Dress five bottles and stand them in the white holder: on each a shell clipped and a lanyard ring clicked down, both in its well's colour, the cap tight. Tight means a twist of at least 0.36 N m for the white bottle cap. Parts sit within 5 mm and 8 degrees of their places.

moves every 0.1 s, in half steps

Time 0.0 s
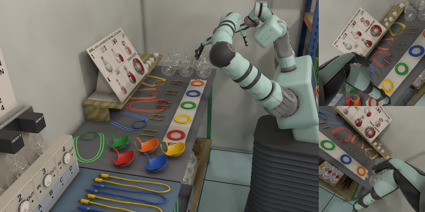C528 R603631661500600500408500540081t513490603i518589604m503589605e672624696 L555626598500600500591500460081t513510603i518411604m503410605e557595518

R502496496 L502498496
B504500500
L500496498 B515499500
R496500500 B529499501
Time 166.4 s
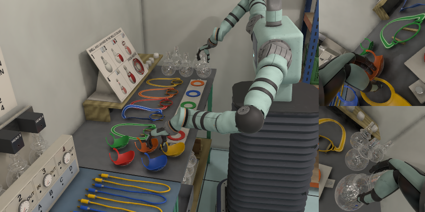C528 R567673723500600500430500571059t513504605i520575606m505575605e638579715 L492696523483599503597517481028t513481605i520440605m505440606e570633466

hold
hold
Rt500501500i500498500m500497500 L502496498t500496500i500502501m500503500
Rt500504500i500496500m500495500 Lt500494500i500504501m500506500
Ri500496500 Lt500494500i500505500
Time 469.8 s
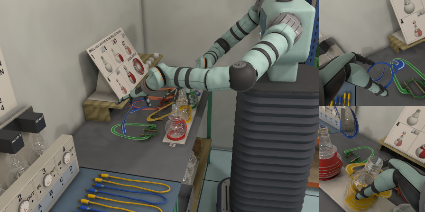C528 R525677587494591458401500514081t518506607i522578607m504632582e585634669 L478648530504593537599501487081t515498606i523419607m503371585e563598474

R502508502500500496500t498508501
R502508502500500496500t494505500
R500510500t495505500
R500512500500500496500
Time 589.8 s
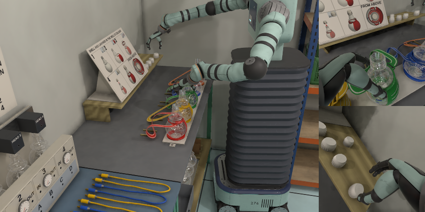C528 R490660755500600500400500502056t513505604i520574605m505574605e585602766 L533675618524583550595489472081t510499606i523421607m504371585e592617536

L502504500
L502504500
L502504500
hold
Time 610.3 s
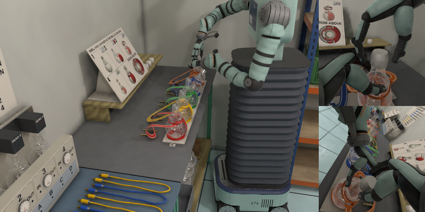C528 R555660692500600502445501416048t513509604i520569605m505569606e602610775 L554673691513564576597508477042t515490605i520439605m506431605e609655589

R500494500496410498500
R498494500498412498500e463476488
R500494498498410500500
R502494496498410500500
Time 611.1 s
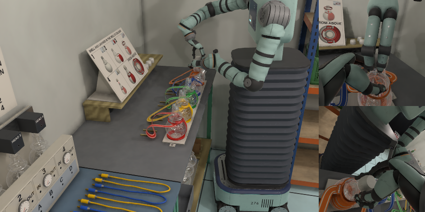C528 R555659692500600499567500426048t513509604i520569605m505569606e583604763 L554673691513564576597508477042t515490605i520439605m506431605e609656589

hold
hold
hold
R500498498
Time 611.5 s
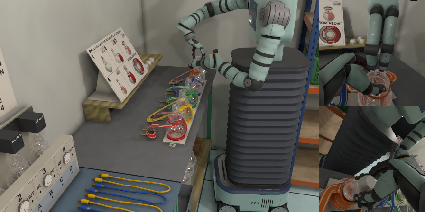C528 R555659692500600499569499428048t513509604i520569605m505569606e581603762 L554673691513564576597509477042t515490605i520439605m506431605e609656589

Rt500506500i500495500m500495500 Lt500477495i499513497m499511498
R502498498500502500500
Rm500495500
Rt500504500i500495500m500494500
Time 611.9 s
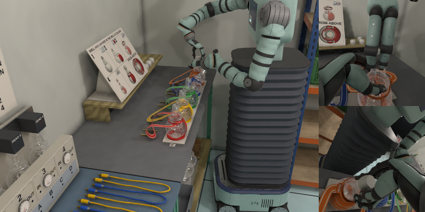C528 R555659692500600499569499427038t513514604i520565605m505564606e581603762 L554673691513564576597509477042t515490605i520440605m506432605e609656589

Rt500504500i500495500m500495500
Rt500504500i500495500m500494500
R502498498502524500500t500499500i500495500m500494500
R502498498502564500500t500505499i500498499m500497499
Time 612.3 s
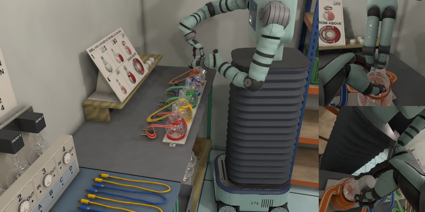C528 R555659692500600500557500418032t512515605i520560606m505559606e582603763 L554673691513564576597508477042t515490605i520440605m506432605e609656589

R502498500500592500500t501515497i500494498m500494497 L502500498
R502498500500602502500t503525494i499491498m500491496
R502498498500606502500t504524493i499490498m500490496
R502498498498606502500t504524493i498488497m500488496e550502531
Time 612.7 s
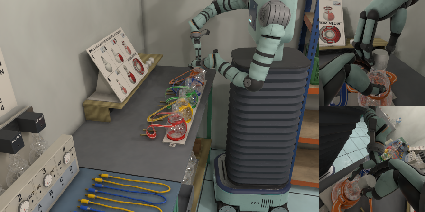C528 R554659692500600501483501401028t512518604i520560605m505559605e594602773 L554673691513564576597509476042t514490605i520440605m506432605e609656589

R502500496498604502500i498487497
R502500496498604500500
R502500496500604502500t505524493m499488496
R500500496500606502500
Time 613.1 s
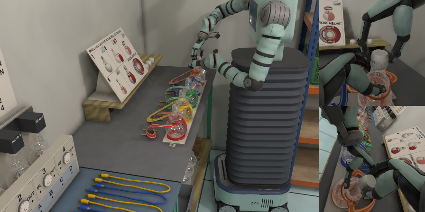C528 R555659692501600501418501443028t511518604i520559605m505558605e601610774 L554673691513564576597509476042t514491605i520441605m505432605e609656589

R500500496500608502500e501592446
R500500498502608502500
R500498496502582504500
R500498496502538504500
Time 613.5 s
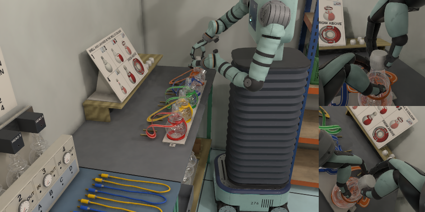C528 R554659692500600500400500506028t512518604i520559605m505558605e601628761 L554673690513564576597508477041t514490604i520441605m505432605e609655589

hold
hold
R500498498500498500500t503519495i499491498m500492497
R500498498t501507499i500497499m500497499
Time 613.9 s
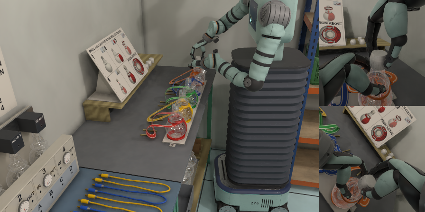C528 R554659692500600500400500507028t512518604i520559605m505558605e601629760 L554673690513564576597508477041t514490604i520441605m505432605e609655589

R500498498500498500500t500499500i500501500m500501500
Rt500499500i500501500m500501500
Rt500499500i500502500m500502500
R502498498502492500500t500499500i500503500m500503500
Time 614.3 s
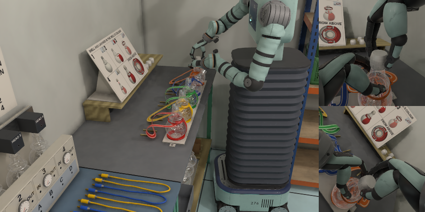C528 R554659692500600500400500506033t512515605i520561605m505559605e601629760 L554673690513564576597508477041t514490604i520441605m505432605e609655589

R502500498500458500500t501496500i500506500m500507500
R502500498500418498500t501492500i500507500m500510500
R502496500500400498500t501494500m501508500
R502496500498394500500t500497500m501504500
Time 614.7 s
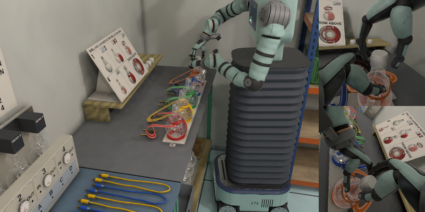C528 R555660692501600502416501446047t513509605i520568605m505569605e601616771 L554673691513564576597509477041t514490604i520441605m505432605e609655589

R502496500498392500500
R500494500498394500500t500501500
R498494498498396498500
R498494498498396498500e457478481
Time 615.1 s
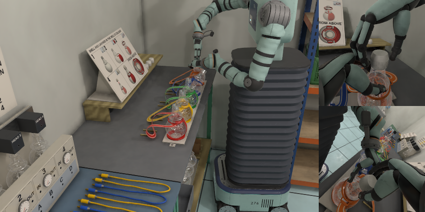C528 R555660692500600502471501404047t513509605i520569605m505569605e596600775 L554673691513564576597509477041t515490604i520441605m505432605e609655589

R500494498496394498500
R502494496498392498500
R502494496498394498500
R500496496500402498500
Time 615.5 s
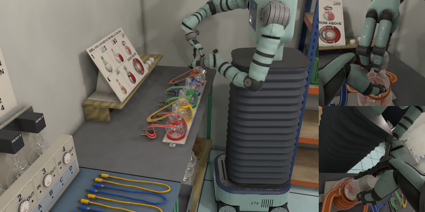C528 R555660692500600500549500413047t513509605i520569605m506569605e585601766 L554673691513564576597509477041t515490604i520441605m505432605e609656589

R500496496500438500500
R502496498500478500500
hold
hold
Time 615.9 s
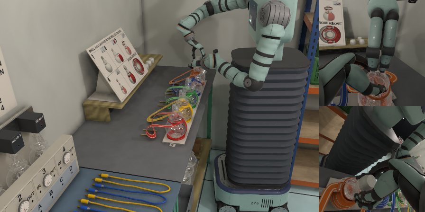C528 R555659692500600499571500430047t513509605i520569605m506569605e580601761 L554673691513564576597509477041t515490604i520441605m505432605e609656589

hold
hold
Rt500505500i500495500m500495500 Lt501465490i498517495m499516496
R502498498500502500500 Lt502459487i498520494m499519495
Rt500505500i500495500m500495500 Lt502459486m499519494
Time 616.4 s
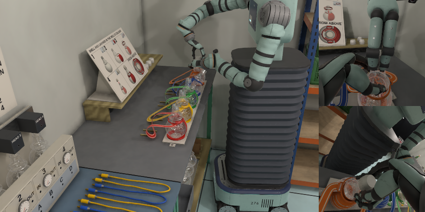C528 R555660692500600499571500429041t513512605i520565605m506566605e580601761 L554673691513564576597509477041t515490605i520441605m505433605e609656589

R502498498500502500500t500504500i500495500m500495500 Li497520493
Rt500504500i500495500m500495500 Lt502458485
R500496498502508500500t500504500i500495500m500495500
R500498498502542500500t500499500i501500500m500495500
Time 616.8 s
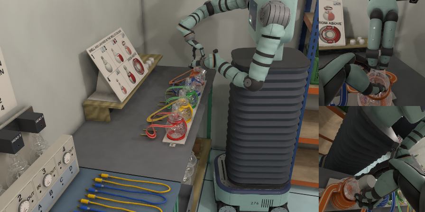C528 R555660692500600500568500427033t513516605i520561605m506561605e580601762 L554673691513564576597509477040t514490605i519441605m505433605e609656589

R502498498500580500500t500507499i500497499m500497499
R502498500500598500500t502523493i499489497m499490496
R502500502500604502500t505538485i497482495m499484493
R502498500500606502500t506541481i497479493m499481491
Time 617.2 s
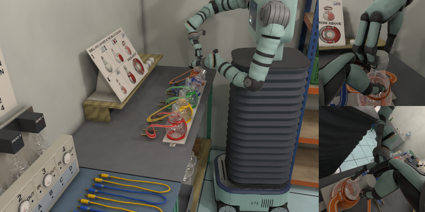C528 R554660692500600501506501400029t512518604i520560605m505559605e591600772 L554673691513564576597509476040t514490605i519441605m505433605e609655589

R502498498500606502500i497478493m499480492
R502500496498604502500
R502500494498604502500
R500500496500606502500
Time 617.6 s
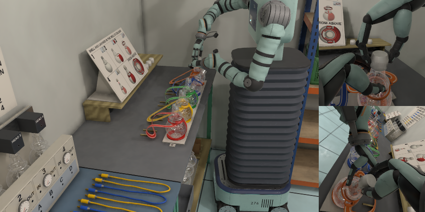C528 R555660692501600501432501426027t511519604i520559605m504558605e599605775 L554672691513564576597508476040t514490605i519442605m505433605e609655589

R498500498500606502500
R498500498500608502500t511539481e498596442
R498498498502600502500
R498498498502562504500t518539482m500480491
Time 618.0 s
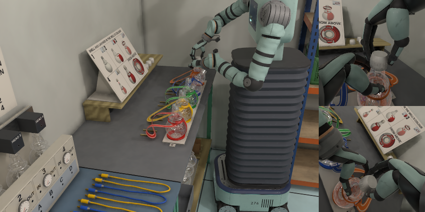C528 R555660692501600499401501487025t501520603i522557605m504559605e599624764 L554672691514564576597508476040t513489605i519441605m505432605e608655588

Rt521538482
R500496502504506500500t524538482i495481493
hold
Rt525539481
